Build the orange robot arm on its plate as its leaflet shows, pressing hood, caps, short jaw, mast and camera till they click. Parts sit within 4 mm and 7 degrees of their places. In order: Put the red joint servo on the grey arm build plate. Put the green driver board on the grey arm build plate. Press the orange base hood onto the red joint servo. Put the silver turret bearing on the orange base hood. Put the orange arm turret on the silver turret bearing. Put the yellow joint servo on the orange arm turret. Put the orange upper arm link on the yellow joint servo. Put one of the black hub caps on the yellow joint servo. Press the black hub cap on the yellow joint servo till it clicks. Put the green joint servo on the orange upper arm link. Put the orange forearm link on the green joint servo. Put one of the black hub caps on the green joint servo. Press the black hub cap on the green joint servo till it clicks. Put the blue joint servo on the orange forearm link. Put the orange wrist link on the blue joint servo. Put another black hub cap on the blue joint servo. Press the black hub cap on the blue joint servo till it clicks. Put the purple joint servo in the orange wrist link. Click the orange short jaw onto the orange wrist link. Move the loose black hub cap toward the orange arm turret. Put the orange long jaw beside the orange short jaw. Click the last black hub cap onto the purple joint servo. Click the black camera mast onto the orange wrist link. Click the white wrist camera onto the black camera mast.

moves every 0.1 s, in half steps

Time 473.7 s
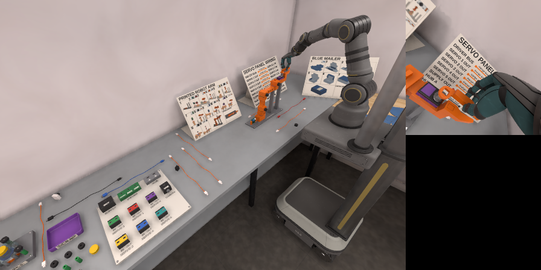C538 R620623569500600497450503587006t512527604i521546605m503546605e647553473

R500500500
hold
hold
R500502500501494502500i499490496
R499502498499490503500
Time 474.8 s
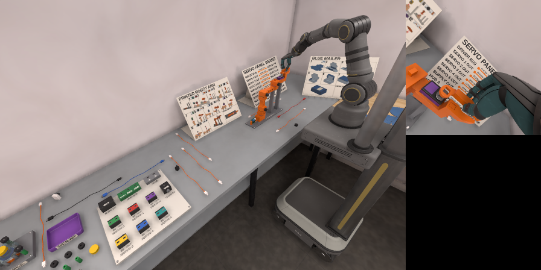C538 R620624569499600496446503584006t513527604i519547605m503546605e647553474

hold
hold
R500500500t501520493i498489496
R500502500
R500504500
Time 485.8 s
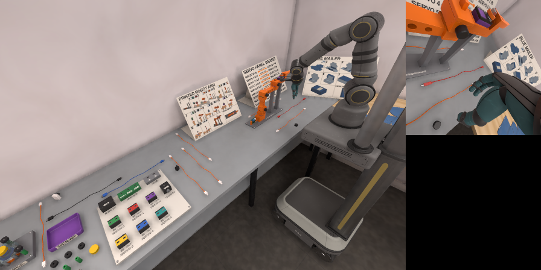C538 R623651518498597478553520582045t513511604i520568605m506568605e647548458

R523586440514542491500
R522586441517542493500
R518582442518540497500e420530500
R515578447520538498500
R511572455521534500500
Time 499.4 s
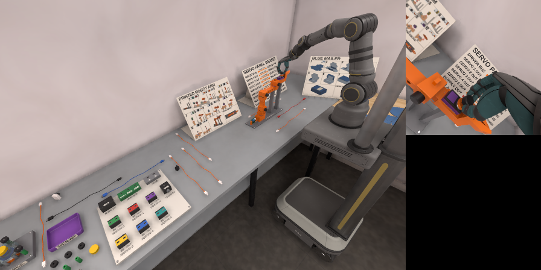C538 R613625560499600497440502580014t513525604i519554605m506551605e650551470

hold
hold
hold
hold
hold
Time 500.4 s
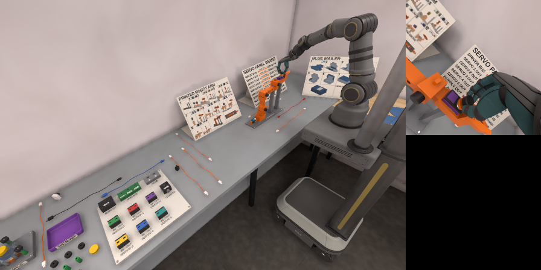C538 R613625560499600497440502580014t512525604i519553605m505550605e650551470

hold
hold
hold
hold
hold
hold
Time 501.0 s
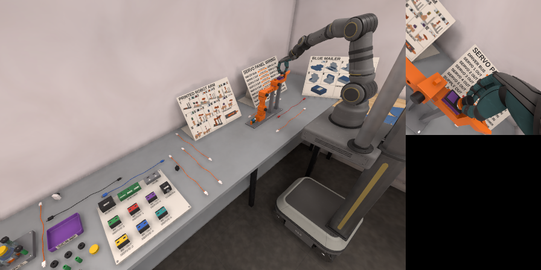C538 R613625560499600497440502580014t512525604i519553605m505550605e650551470

hold
hold
hold
hold
hold
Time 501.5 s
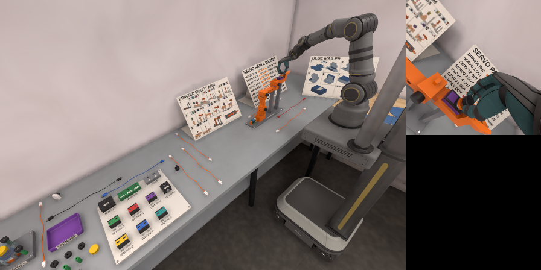C538 R613625560499600497440502580014t512525604i519553605m505550605e650551470

hold
hold
hold
hold
hold
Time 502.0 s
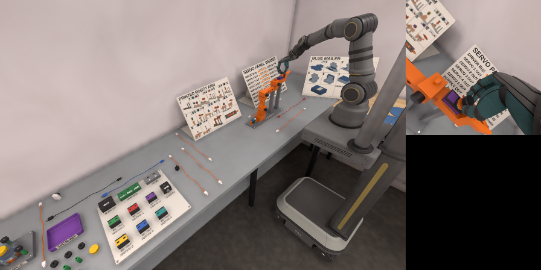C538 R613626560499600497440502580014t512525604i519553605m505550605e650551470

hold
hold
hold
hold
Rm500494498
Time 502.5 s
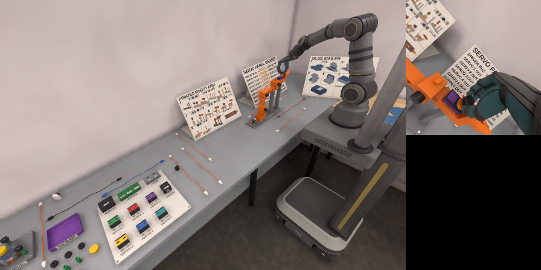C538 R613626561499600497440502580014t512525604i519553605m505550605e650551470

hold
hold
hold
hold
R500500500t501509498i500495499m500496498
R500496500
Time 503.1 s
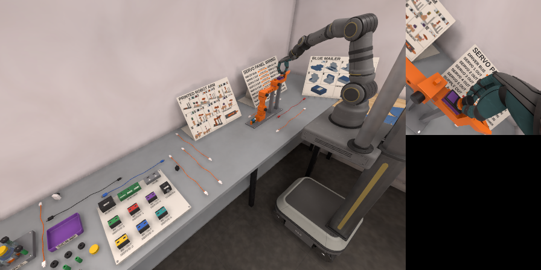C538 R613625560499600497440502580015t512524604i520553605m505551605e650551470

hold
R500496500
R499498498
hold
hold
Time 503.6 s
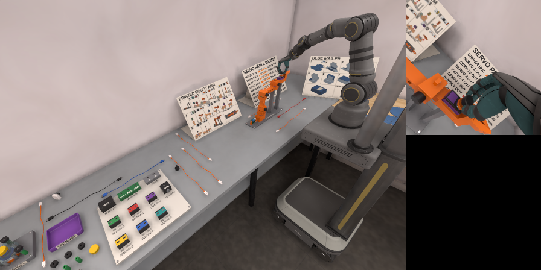C538 R613625560499600497440502580015t512524605i520553605m506551605e650550469

R502502499
R501502497
R499502498
R496500499
R496500501
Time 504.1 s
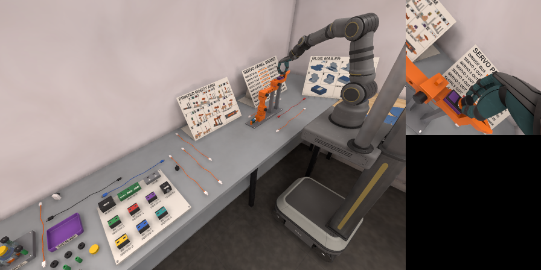C538 R612625560499600497440502580015t512524605i520553605m506551605e650550469

R497500503
R500502506
hold
R504502505
R505502503
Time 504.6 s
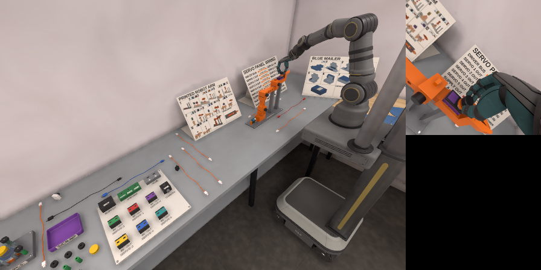C538 R612625560499600497440502580015t513524605i520553605m506550605e650551470

R506502500
R503500497
R501500496
hold
R500502500
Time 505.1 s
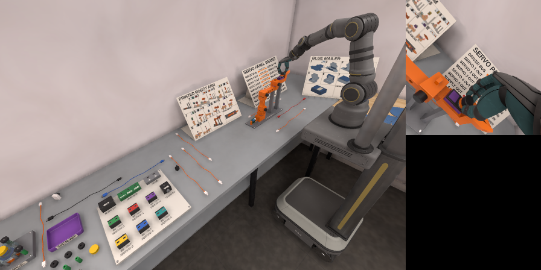C538 R613626560499600497440502580015t512524605i520553605m506551605e650550469

R499504503
hold
R499504503
hold
Rt502509497m500497499
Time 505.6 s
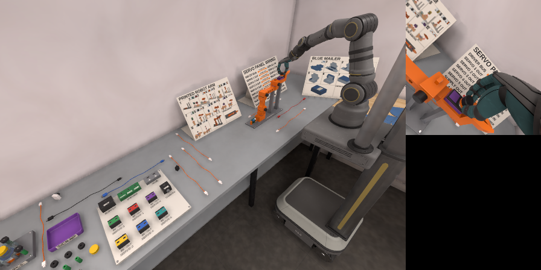C538 R613627560499600497440502580015t513524605i520553605m506551605e650551470

hold
hold
hold
hold
R501502502
R501502504498500501500
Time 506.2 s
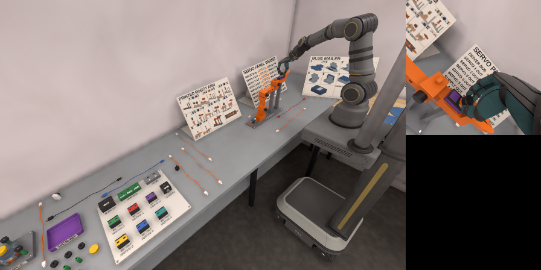C538 R613627560499600497440502580015t513524604i520553605m506551605e650551470

R501504504
hold
R501506502
R501508502t501510498i498494498m499496499
Rt501512498
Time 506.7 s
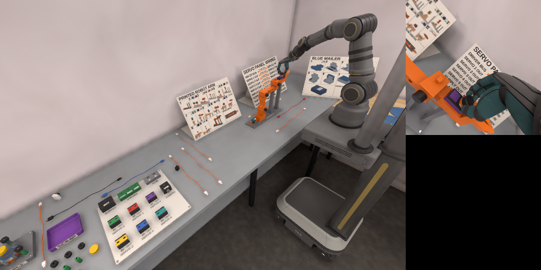C538 R613627560499600496440502580015t513524604i520553605m506550605e650551471

R499510503t501513497i499493498m499495499
Rt502514496m500496499
R498512501i499494498
R498500501t502514496
hold
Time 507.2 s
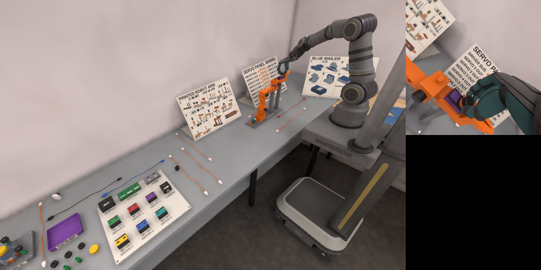C538 R613627561498600497440502580014t513523605i520551605m505549604e650551471

hold
hold
hold
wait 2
R499502503500498500500
hold
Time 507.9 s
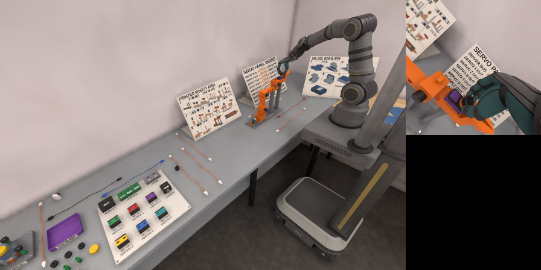C538 R613627561499600496439502579014t513524605i520552605m505550604e650551471

R499502503500496500500
hold
hold
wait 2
R499498503t500508498i500497499m500498500
R498496501t500501500i500499500m500499500
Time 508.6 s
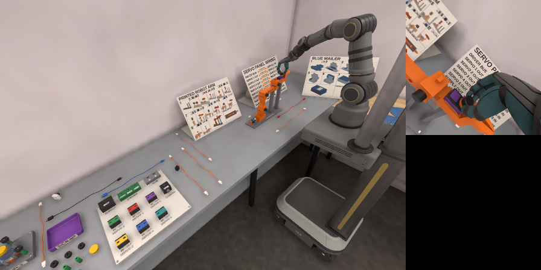C538 R613627561499600496438502579015t513524605i520553605m505550605e650551471

Rt500499500i500501500m500501500
R500496500t500498500i500501500m500502500
Rt500498500i500502500m500503500
Rt500498500i500503500m500503500
Rt500493500i500508500m500511500
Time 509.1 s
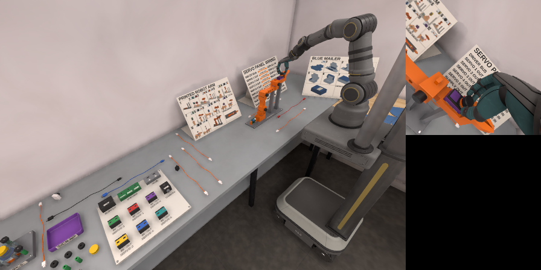C538 R613626561499600496438502579020t513521605i520555605m505553605e650551471

Rt500495500i500508500m500513500
Rm500512499
R501498502i500502500m500504500
R500486500m500499500
R498472501
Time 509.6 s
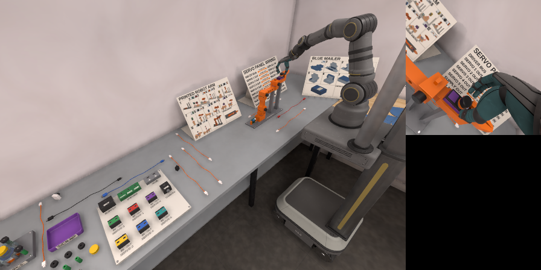C538 R613625561499600496438502579035t513516605i520563605m505564605e650551471

R498460501
R499458503
R501470502
hold
hold
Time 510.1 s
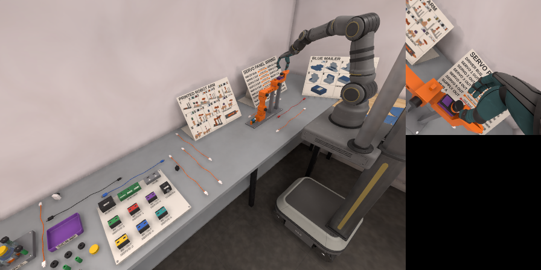C538 R612619561499600496438502579034t513516605i520563605m505563605e651550469

hold
R461506481498494494500t500497499i500503500m500503500
R422514457498488488500
R394524436498486486500t500498500
R395532430498488488500
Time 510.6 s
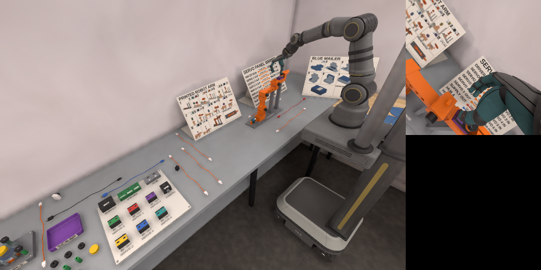C538 R602621555505600495434507575039t513513604i520565605m505566605e648550468

R400538428497488490500
R404542425498488492500
R405544423498490494500
R406546420498490494500
R406544420497490497500
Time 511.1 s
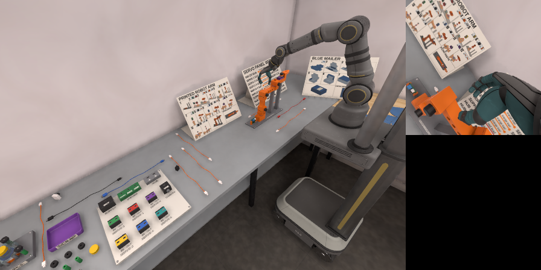C538 R577631536512599494428513569040t513513605i520565605m505566605e641551466

R410542419497490497500
R410540419497490499500
R409542417499490498500
R409542415497490499500
R408542413498492501500
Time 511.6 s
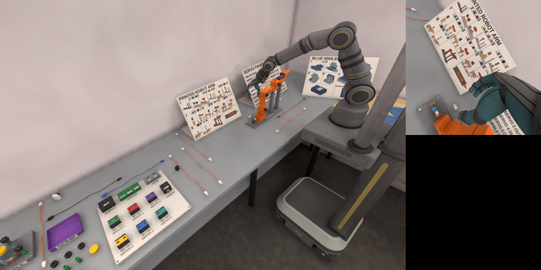C538 R558640519514599494424515563040t513513605i520566605m505566605e630555463

R411542415499492503500
R415542413499490503500
R415542413499490503500
R414542411499490503500
R412542412499490504500
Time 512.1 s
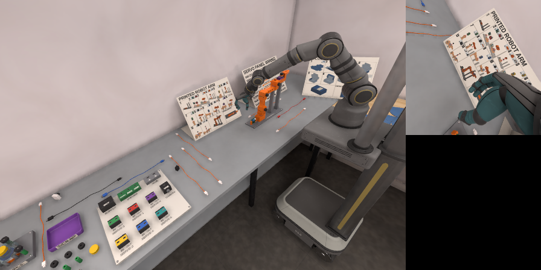C538 R538650499514599494420515558040t513513605i520566605m505566605e618562459

R415544413500490506500
R416546413500490508500
R418548412500490508500
R420548410500490508500
R420548412499488511500
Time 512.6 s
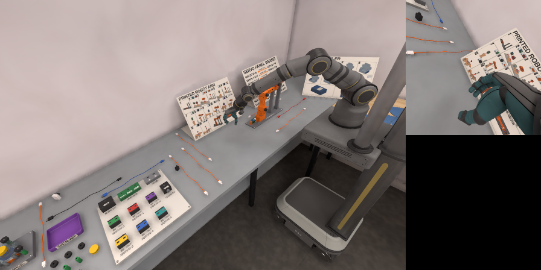C538 R516662476509599495414511551040t513513605i520566605m505566605e605574451

R420548412500486515500
R425548419501486516500
R449532443502490514500
R475516474
hold
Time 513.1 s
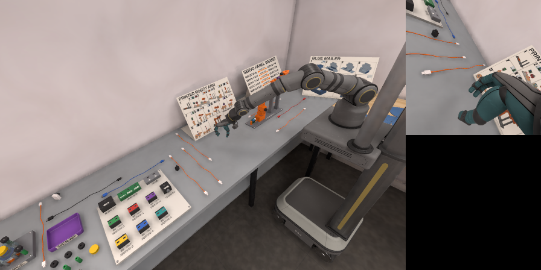C538 R504669463501600496410503544040t513513605i520566605m505566605e599587445

hold
hold
hold
B501506500
B503516500
B505529500
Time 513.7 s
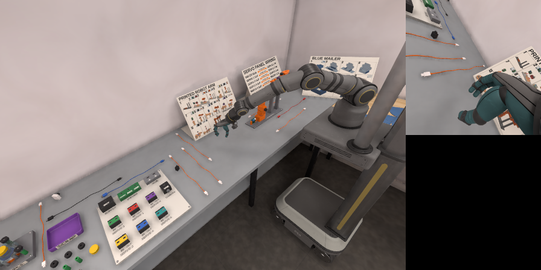C538 R502669462500600496410502544040t513513605i520566605m505566605e596587444

B507540500
B509550500
B511558500
B512564500
B512567500
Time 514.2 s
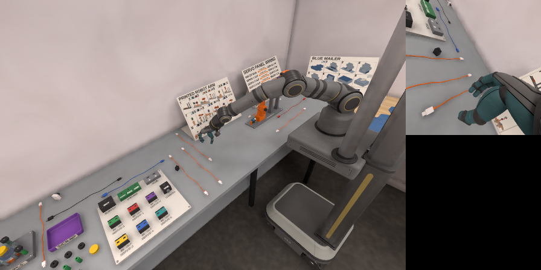C538 R478669450501600496410502544040t513513605i520566605m505566605e573587431

B512568500
R503498501 B512567500
B512564500
B511558500
B509549500
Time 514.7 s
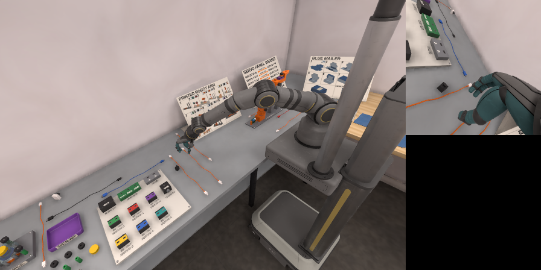C538 R448669434501600496410502544040t513513605i520566605m505566605e543587416

B507539500
B505528500
B503517500
hold
hold
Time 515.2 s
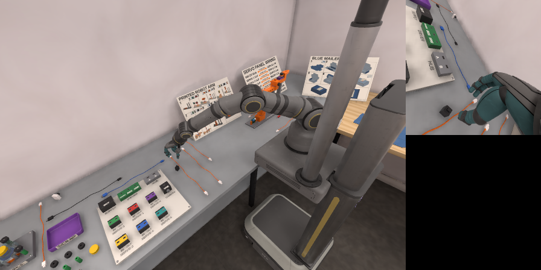C538 R436669428501600496410502544040t513513605i520566605m505566605e531587410

hold
hold
hold
hold
hold
R502522499
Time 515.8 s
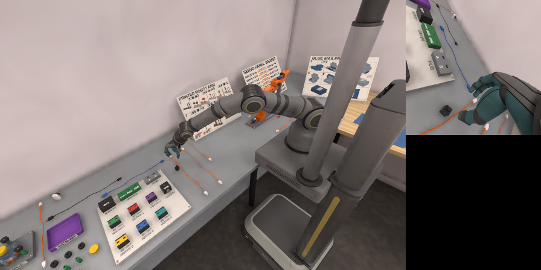C538 R436669428501600496410502544040t513513605i520566605m505566605e531587410

R503544495
R503554495500498500500
R503542497
R503524501
hold
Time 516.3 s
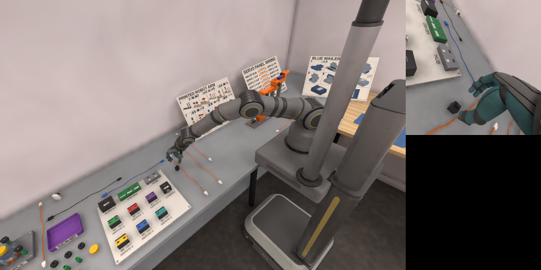C538 R437678427501600496410502543040t513513605i520566605m505566605e529592409

hold
hold
R501524502498502501500
R498548501498506501500
R499558503
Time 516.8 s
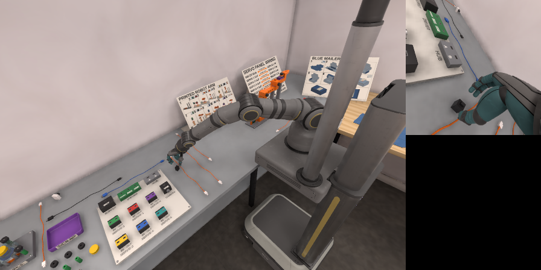C538 R436684427501600496411503545040t513513605i520566605m505566605e529595409

R498546501
R503534501
R503528501
R503516501
hold
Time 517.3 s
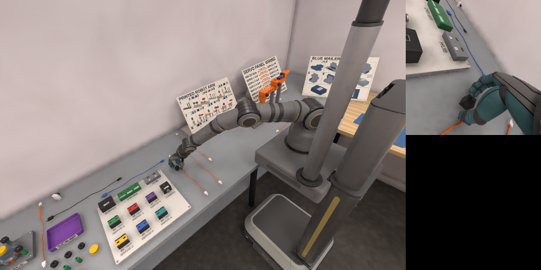C538 R436691427501600496411503545040t513513605i520566605m505566605e527602408

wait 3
Rt500503500i500498500m500498500
Rt500506500i500495500m500496500
hold
Rt500505500i500496501m500496501
Rt500505500i500496501m500496501
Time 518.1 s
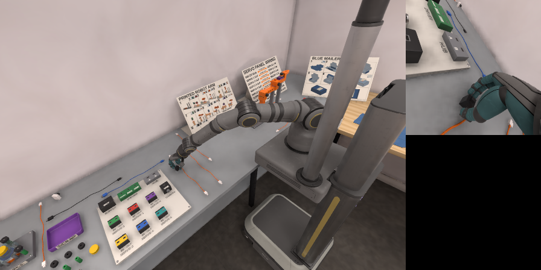C538 R436691427501600496411502545030t513519605i520561605m505562605e527602408

Ri500495500m500495500
Rt500505500i500493500m500494500
Rt500504500i500493500m500494500
Rt500504500i500494500m500495500
Rt500505500i500493500m500494500
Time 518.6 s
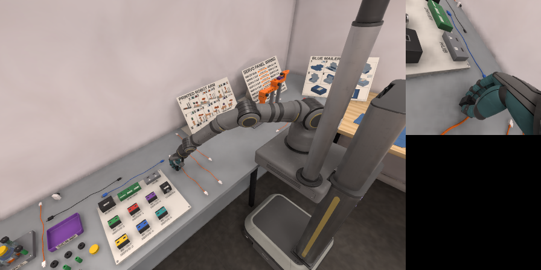C538 R436691427501600496411502545015t513525605i520552606m505554606e527602408

Rt500505500i500493500m500494500
Rt500501499i500497499m500499499
Rt501509497i499495498m500497498
Rt502518493i498492496m500494496
Rt503523492i498490496m499491496
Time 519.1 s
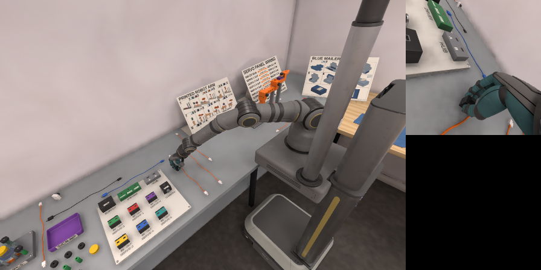C538 R436691427501600496411502545011t513527604i520550606m506551605e527602408

Ri498489496
hold
Rt502520492
Ri497488495
hold
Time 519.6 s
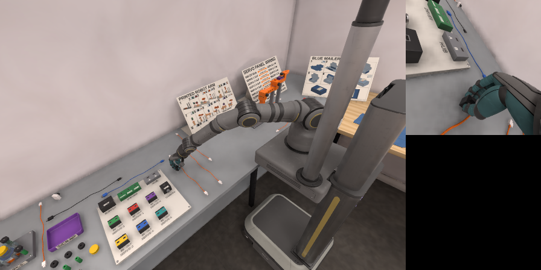C538 R436691427501600496411502545010t512527604i521550606m505551605e527602408

hold
R501486502
R504472505500502500500
R516458518493514498500
R534452536486526496500
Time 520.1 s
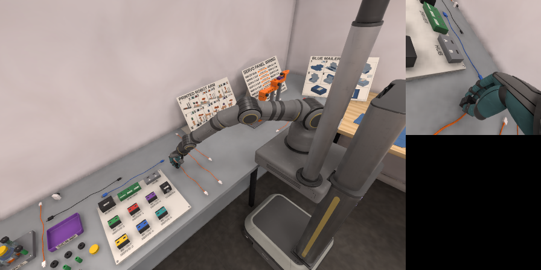C538 R438686429501600494413504549010t512527604i520549606m505551605e528598408

R556448558481536493500
R572448572483538493500
R584450581485538492500
R587452584487536491500
R587454586487534491500
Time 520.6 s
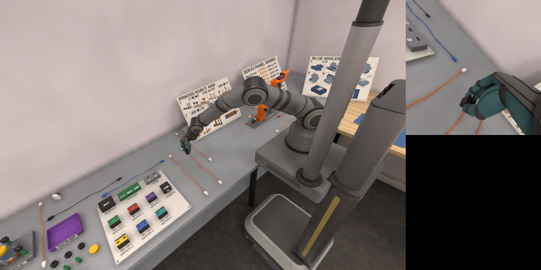C538 R455675445502598481431515571010t512527604i520549606m505551605e534581414

R585454587489532491500
R589456585491532490500
R593458584493530490500
R595460584493530492500
R593460584493530492500
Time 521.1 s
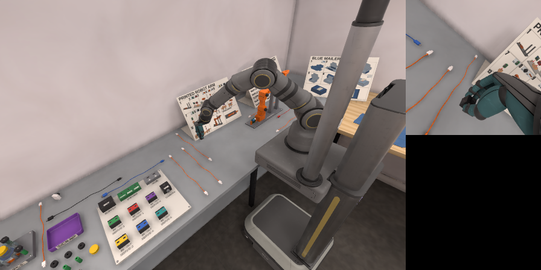C538 R476666463502596474451524584010t512527604i520549606m505551605e543568421

R591458583495530491500t504520493m500491496
R590454581496530489500
R592454580497530490500
R595456577497530490500
R596458579499530490500
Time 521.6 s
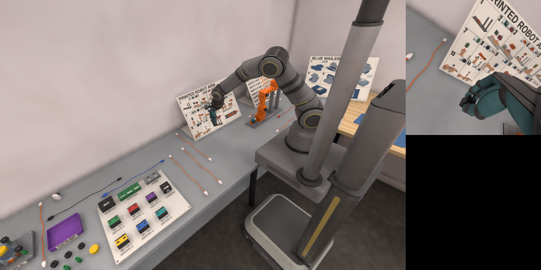C538 R494657479502596470472529591011t513527604i520549606m505551605e553561425

R595458577499528490500
R595456577501528489500
R595456577501528491500
R595456575501530491500
R592456574501530491500
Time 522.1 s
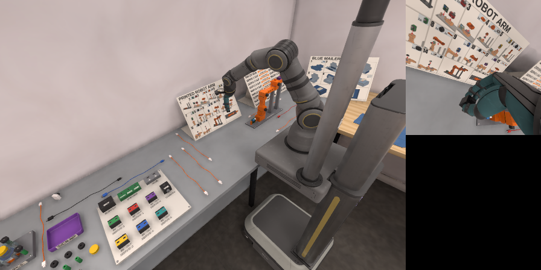C538 R518646497501595470497530595011t513527604i520549606m505551605e560557428

R593460572503530491500
R597462569506528492500
R600462572506528492500
R600460574506528492500
R600458574506530494500
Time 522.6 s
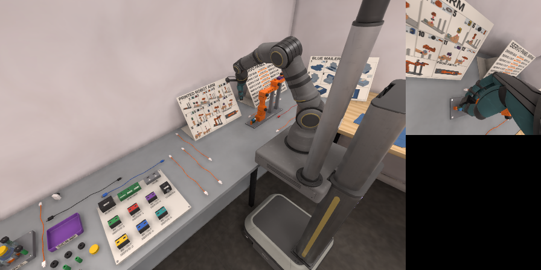C538 R538638512501596473519526595011t513527604i520549606m505551605e564555432

R600458567508530493500
R602462567508530493500
R602468567508530493500
R604472566509530495500
R606474566511530496500
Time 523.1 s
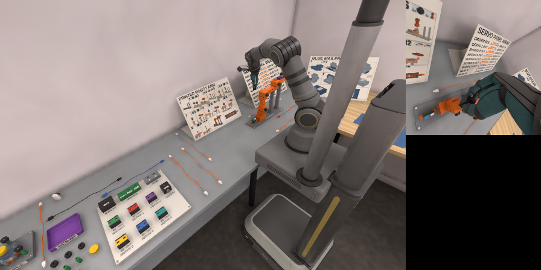C538 R562630527499598479542519589011t513527604i520549605m505551605e566556437

R608472565513530496500
R611472566513532496500
R610476564514532498500
R609482562514534498500
R599488555516532499500
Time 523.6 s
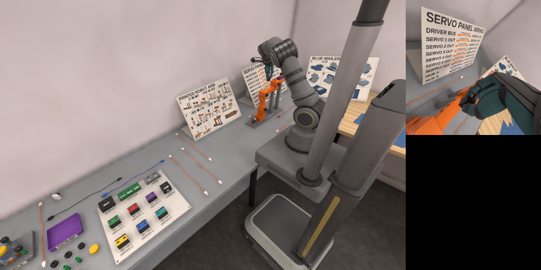C538 R589624543497599490565509575011t513527604i520549605m505551605e568561447

R588492546516532499500
R567496534515528500500
R547500523513526500500
R524504511509516501500
R510502505506508500500
